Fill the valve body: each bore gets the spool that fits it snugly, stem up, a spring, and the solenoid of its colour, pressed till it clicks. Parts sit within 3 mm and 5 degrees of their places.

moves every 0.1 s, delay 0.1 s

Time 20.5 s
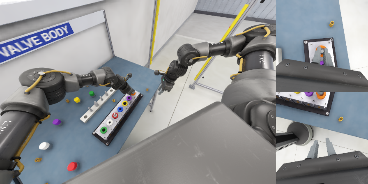C553 R537636352473596502507500600026e612546345 L491652365539586533565499424011e422565304

hold
L499500500500500500516
hold
hold
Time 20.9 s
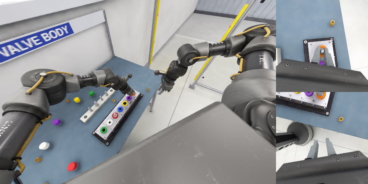C553 R537636352473596502507500600026e612546345 L490653365539586533565500424021e422565304

hold
L501498499
L501488499
R498500499 L497477499500499500500
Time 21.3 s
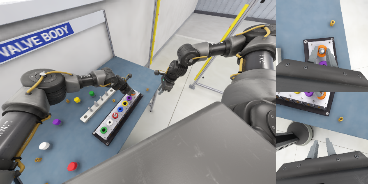C553 R537636352473596502507500600026e612546345 L491652365539586533565499424027e422565304

R488500498 L480474498500497500500
R475500497 L462478495500495500507
R459500496 L447486494500493500500
R448501496 L441492493500492499500e454487485
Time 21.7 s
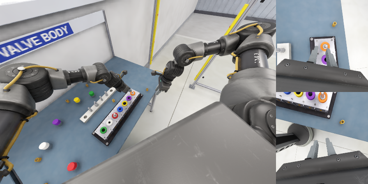C553 R531636352473596502507500600026e607545348 L481643364537586535569500428031e414559302

R442502494 L438496492500491500500e453492481
R442502494 L439498491500490500500e455494480
R442501494 L440499492500490500500
R442501494e436497514 L439500492500490500500
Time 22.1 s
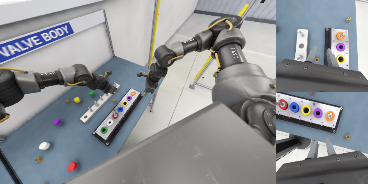C553 R509637349473596502507500600026e586544358 L457642360532586540578500437034e396555295

R441502493e437498510 L438501492500489500500
R441502494e437500505 L438501492500489500500
R441502494 L439502491499489500500
R441503494 L439503491499489500500
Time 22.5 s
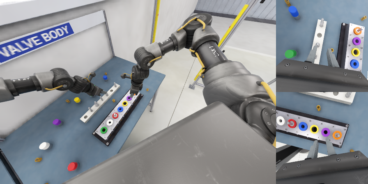C553 R486638347473596501507500600026e560544362 L433642357526585545586500449034e381554285

R442503494 L440504492500489500500
R442503494 L439505492500488500500
R442503494 L438506492500488500500
R442504494e445505484 L438506492500489500500e480501476
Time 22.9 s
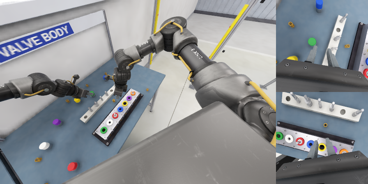C553 R462639344473596501507500600026e537546360 L409644354519586548593499464034e369555273

R441505495e446506481 L439507492500489501500
R442505495e448507478 L440507492500490501500
R444507494 L440510491500490500500
R448508495 L440511492500490500500
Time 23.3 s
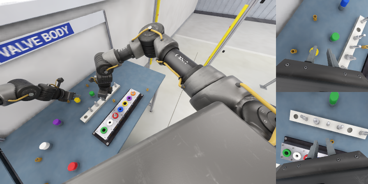C553 R439641342473596501507501600026e515549352 L384647350512586550597500477034e362556264

R456510496 L442513492500491500500
R467511497 L446516493500492500500
R483510499 L459519494500493500500
R495507501 L472520497500495501500
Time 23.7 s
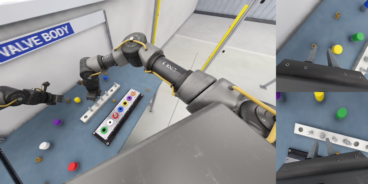C553 R423645340474596501507501600026e500553343 L362653347506586551599499489034e359560258

L487515498500497501500
L496509500
R501500500
hold
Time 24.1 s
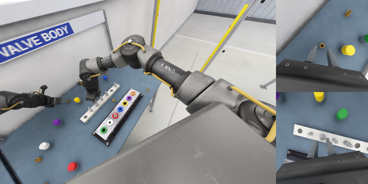C553 R422646340473596502507500600026e498555341 L356658346504586551600500493034e358565257

hold
hold
hold
R498507500
R496515500
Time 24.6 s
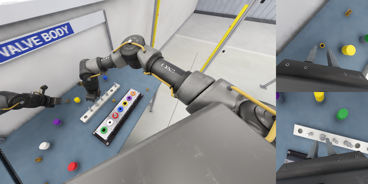C553 R422647340473596502507500600026e498555341 L356658346504586551600500493034e358565257

R495519500
R495517501
R496513500
R498509500
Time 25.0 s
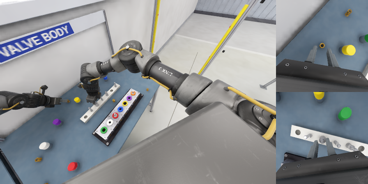C553 R421653340473596502507500600026e496560339 L356658346504586551600500493034e359565257

hold
hold
hold
R500500500500500500474
hold
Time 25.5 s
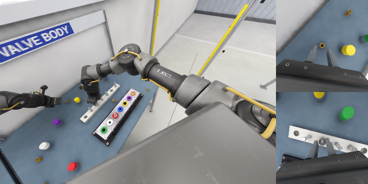C553 R420655340473596502507500600026e495562338 L356658346504586551600500493034e358565257

R500500500
hold
hold
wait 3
R500487500
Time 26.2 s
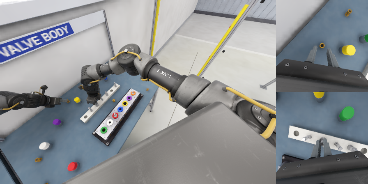C553 R420655340473596502507500600011e494562338 L356658346504586551600500493034e358565257

R502474500
R514466500
R529469499
R543474500
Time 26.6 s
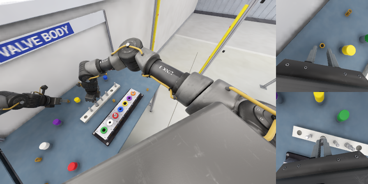C553 R422647340473596502507500600011e497556341 L357658346504586551600500493034e359565257

R551480500
R556485500
R556488499e547485522
R557491499e550487520
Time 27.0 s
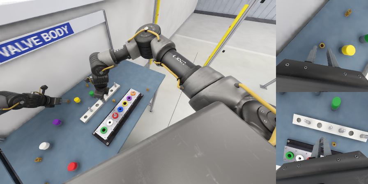C553 R440639340473596502507500600011e514548352 L356658346504586551600500493034e358565257

R556494499e547491516
R556498499e548495514
R552501500e545497511
R543507500
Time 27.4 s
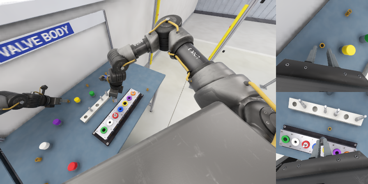C553 R462636340473596502507500600011e533544359 L356658346504586551600500493034e358565257

R530510500
R516511499
R506507500
hold
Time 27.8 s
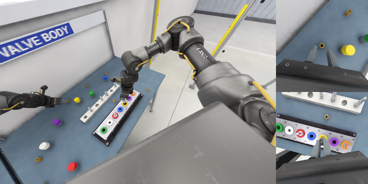C553 R475639340473596502507500600011e544546361 L356658346504586551600500493034e358565257

R500501500
hold
hold
hold
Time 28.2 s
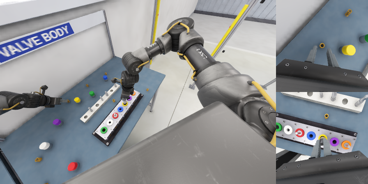C553 R475640340473596502507500600011e545547361 L356658346504586551600500493034e358565257

R499504499 L500507505
R499509499 L501514509
R499513499501500501500 L502518511
R500514500 L501516511
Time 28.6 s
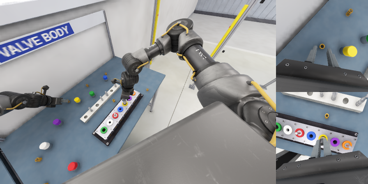C553 R475642340473596502507500600011e544548362 L356661348504586551600500493034e360567260

R500514500 L501512508
R500513500 L500507505501500501467
R500514500 L500504502
R500514500 L500501500500500500500
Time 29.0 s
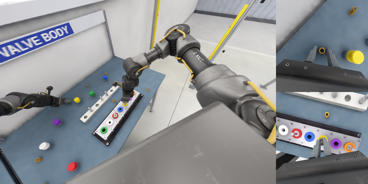C553 R475647340472596502507500600011e544553362 L357666351504586551600500493034e363572263

R500513500 L500500500
R500512500
R500508500
hold
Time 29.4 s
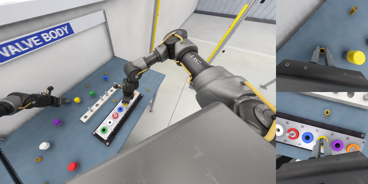C553 R475653340472596502507500600011e544557362 L357667351504586551600500493017e364572264

hold
hold
R500500500500500500515
hold
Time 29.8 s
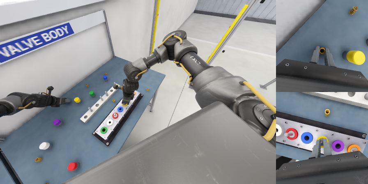C553 R475654340472596502507499600011e543558362 L357667351504586551600500493017e364572264

hold
hold
R501493499 L500493500
R501482499 L500481500
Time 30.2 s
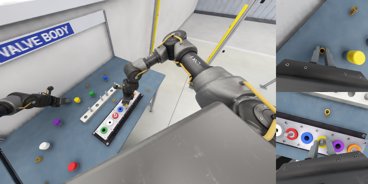C553 R475654340472596502507500600026e543558362 L357667351504586551600500493017e364572264

R497473507500502500500 L507469498500502500500
R490471519500503500500e497475499 L522464492500505500500
R484476532500505500500e494477498 L537467487500508500500
R479483541500506500500e491486498 L548474484500510500500e491474490
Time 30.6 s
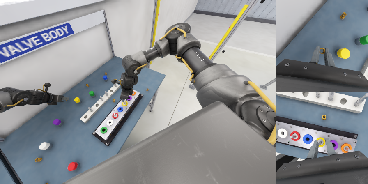C553 R472644345472596503510500600026e544551362 L362655350505586551599500489017e360565261

R477491546500507500500 L554481482499512499500e494481491
R477495549500508500500 L557484482499512499500e497484496
R477498549500508500500 L559488480499513499500
R476499549500508500500 L560488480500514500500
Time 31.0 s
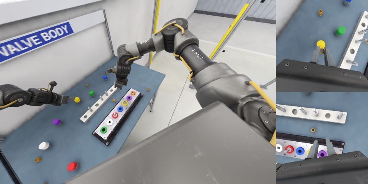C553 R463640363473596505520500598026e539548360 L383646343513586550597500474017e357556256

R476504546500508500500 L559491479500514500500
R477507545501507500500 L560491480500514500500
R481511539501506500500 L559493481499514499500
R486514530501505500500 L559494481499514499500e510495516
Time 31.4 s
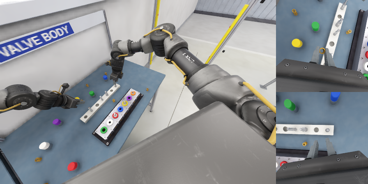C553 R454641381474596507529500596026e528551358 L407643335522586547590501456017e358553258

R491514518 L560495480500514499500e513494520
R497510508 L559495479500514500500e515497522
R499505501 L559496479500513500500e518500525
L559497480500513500500e521501527
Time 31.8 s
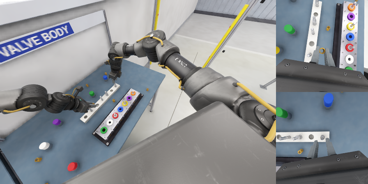C553 R451646388475596509533500595026e520556355 L430641327531586541580500440017e363551265

R500501500 L559499480500512500500e525503531
L557501481500511500500e528505531
L550505483500509499500e527506528
L540508486500507499500e523509522
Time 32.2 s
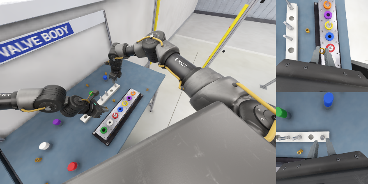C553 R451646388474596509533500595026e520556355 L453641320537586536569500428017e372552277

L525508490500505500500
L512507495500502500500
L502505499
hold
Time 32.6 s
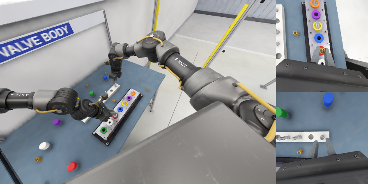C553 R451647388474596509533500595026e519556355 L462644317539586534565500424017e379556284

L499501500
hold
hold
R499507500 L500503500
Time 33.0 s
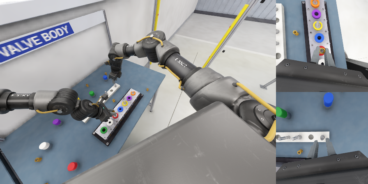C553 R451647388474596509533500595026e520556355 L462644317539586534566500424017e379556283

R497514501500500501500 L500507499
R495519501 L500513499
R495517502 L500516500
R496513501 L500516500
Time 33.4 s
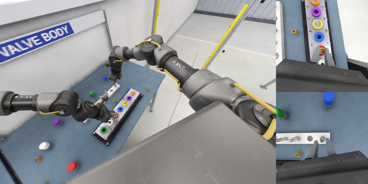C553 R449652388474596509533500595026e518560354 L462648316539586534566500424017e379559283

R498508501 L500514500
R499504500 L500509500
hold
hold
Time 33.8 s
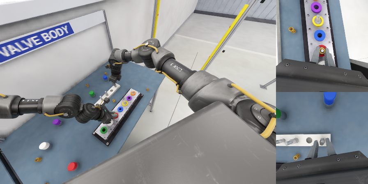C553 R449655389474596509533500595026e516563353 L462653317539586534566500424017e379564283

R500500500500500500474
hold
hold
hold
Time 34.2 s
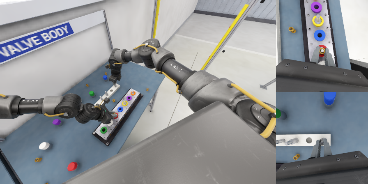C553 R448655389474596509533500595011e516563352 L462653317539586534566500425017e379564283

hold
hold
L500500499500500501516
hold
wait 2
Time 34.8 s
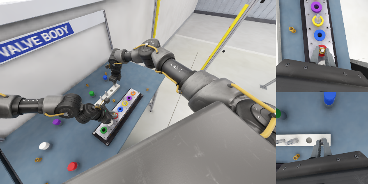C553 R448655389474596509533500595011e516563352 L462653317538586534566501425027e380564283

hold
hold
R500493500 L501494500
R500481500 L501483500
R505471495 L492474503499499500500
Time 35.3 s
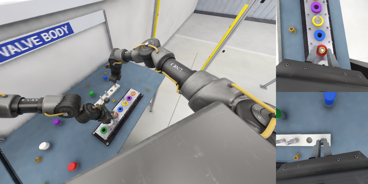C553 R448654389474596509533500595011e516563352 L462651316538586534566500424033e380564283

R513467486 L475470506497496502500
R522471476 L458475509495494505493e486462487
R528476469e541475513 L447483511494492506500e483467483
R532483465 L441492512493491507500e484475482
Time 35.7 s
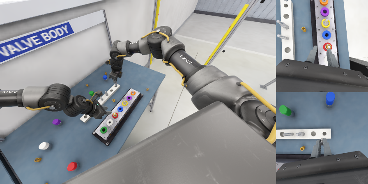C553 R454641383473596510533499594011e525552357 L451640319533589532570500428032e376551281

R534486464 L439497513493490507500e485482483
R535492461 L439503513493490506500e489489486
R535493461 L440506513493491506500
R534496462 L449510510494493505500
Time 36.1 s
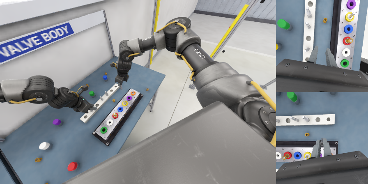C553 R468636368473596510533499595011e541546361 L426640324522594527579499438026e370544273

R533499464 L460514508496494504500
R529504469 L475514505497496503500
R522509476 L489511502
R514511485 L498506501
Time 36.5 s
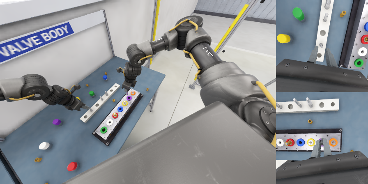C553 R480636355473596510533500595011e552545362 L412645327515596522583500444026e368545271

R506509493
R502506498
hold
hold
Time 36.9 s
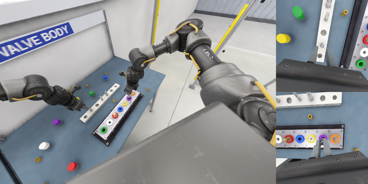C553 R482640352474596509533500595011e554548362 L412646327515596522583500444026e368546272

hold
R500504500 L502507502501500499500
R499509500500500499500 L503514503
R499513500 L503519504
R499514500 L503518504
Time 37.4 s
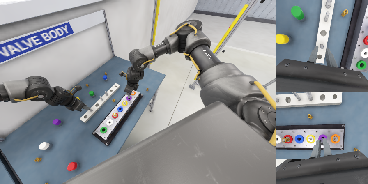C553 R482641353474596509533500595011e553549363 L413649328516596523583500444026e368548272

R500514500 L502514503
R501514499 L502508502500500500474
R501514499 L501503501
R500514499 L501501500
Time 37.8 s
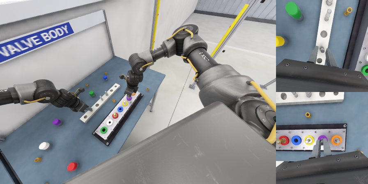C553 R482647352475596509533500595011e553553362 L414655329516596523583500444026e369552274

R500514500e498506501
R500512500e498506500
R500507500e499504500
hold
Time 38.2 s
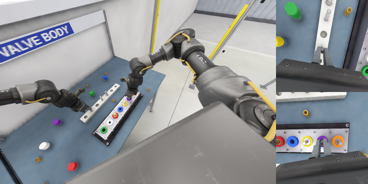C553 R482653352474596509532500595011e552557362 L414655329516596523583500444011e370553274

hold
hold
R500500500500500500515
hold
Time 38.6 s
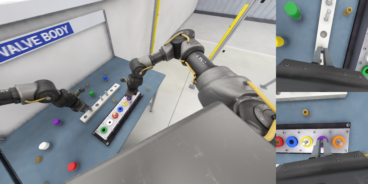C553 R482653352474596509533500595011e552557362 L414655329516596523583500444011e370553274

hold
hold
R501498499 L500498500
R500488499 L500487500
R502477501 L502475500
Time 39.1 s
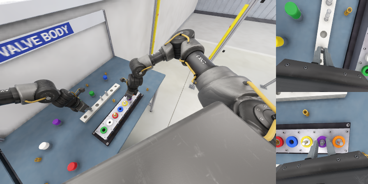C553 R482653352474596509533500595026e552557362 L414655329516596523583500444011e370553274

R512474508 L514468500e505475503
R524480516500500500507 L529469498
R535490525 L544473499
R541499530 L551480500
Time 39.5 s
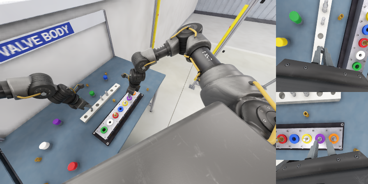C553 R487644356474596509532500595026e559551363 L419644329516596523583500444011e372545276

R543507530 L554486500
R542510529e540504494 L555489500
R541512528e538504492 L555491499
R541514529e533506492 L556493498
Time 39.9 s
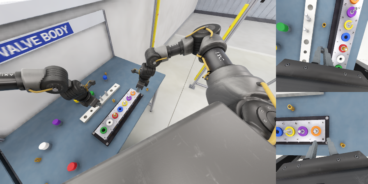C553 R502646367474596509532500595033e575552361 L439638329516596523583500444011e382541285

R539518526e529510492 L554498498
R535517525e523508493 L551499500
R527521518 L541507499
R518519514 L529510499
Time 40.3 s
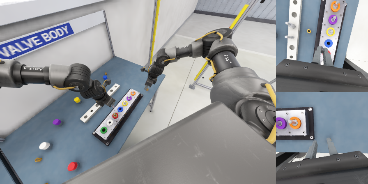C553 R518653378474596509532500595033e587555358 L461636329516596523583500444011e398540295

R508514506 L515510499
R502507502 L504507500
R499502500
hold
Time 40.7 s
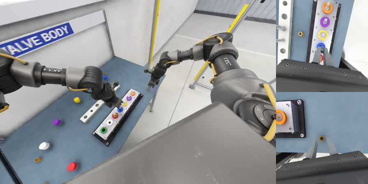C553 R523659381474596509532500595033e589558357 L469640329516596523583500444011e406543299

hold
hold
R498507500 L500504499
R496514500 L499510499500500501500
